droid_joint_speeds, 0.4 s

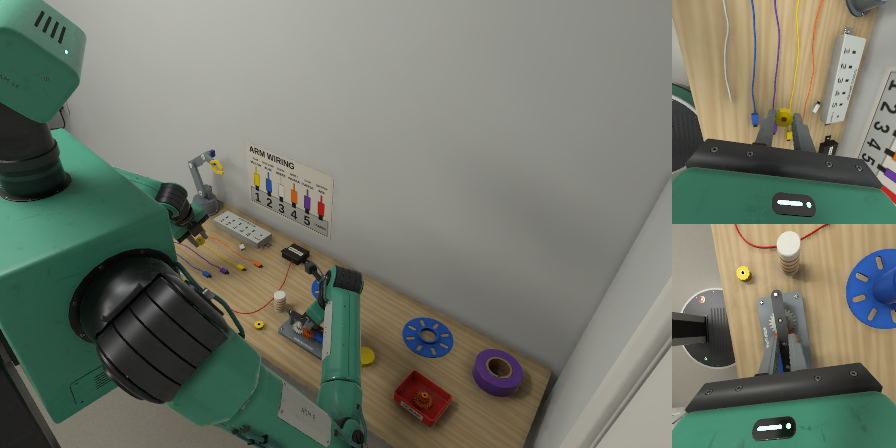R joints 26 19 -43 93 -129 85 -55, 521 -46 65, -5 41 -91, 99 13 0, 15. L joints 29 70 -63 119 -146 66 149, 478 400 109, 38 14 -92, 93 -1 38, 25. Torso joints 790. Base. Camera -59 -610 970, 61 53 -59, 68 -73 5

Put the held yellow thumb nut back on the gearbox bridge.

[0.00, 0.00, -0.01, 0.01, -0.02, 0.00, 0.01, 0.74, 0.00, 0.00, 0.00, 0.00, 0.00, 0.00, 0.00, 0.89, 0.000, 0.000, 0.000, 0.000]
